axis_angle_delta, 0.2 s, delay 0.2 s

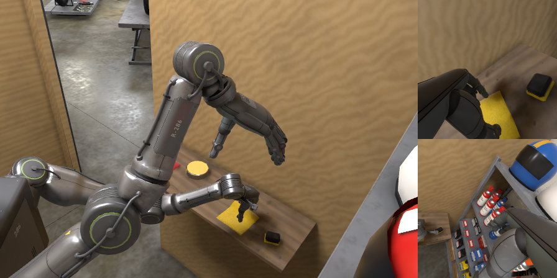R 710 14 630, 0 0 -100, 100 0 0, 114, tips 18 -13 147, 25 124 148, 5 125 149, -15 125 145, -33 123 122. L 846 321 68, -1 0 -100, -71 -70 0, 42, tips 18 -14 148, 18 -96 150, 7 -52 89, -12 -48 79, -26 -46 71. Camera 550 -547 1081, 11 80 -59, 99 -10 6

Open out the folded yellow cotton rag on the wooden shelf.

right position: 0.0 0.0 0.0; rotation: 0.71 -0.70 0.02 0.1
left position: 0.0 0.1 -2.8; rotation: -0.06 0.09 -0.99 1.8; gripper: 3.7; thumb: -0.1 -0.3 0.0; index: -0.1 0.4 0.0; middle: 0.0 0.0 0.0; ring: 0.0 0.0 0.0; little: 0.1 0.0 0.0
